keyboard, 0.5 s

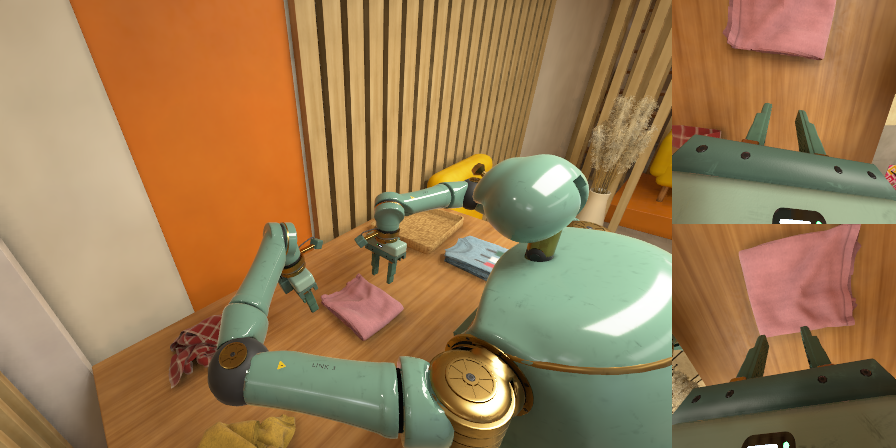R 98 589 714, -8 99 -7, -67 0 75, 46. L -105 566 593, 21 97 7, 53 -5 -85, 34. Base. Camera 1477, -3 50 87, 100 6 0

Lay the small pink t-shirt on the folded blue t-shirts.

R> a8 f39 s49 i6
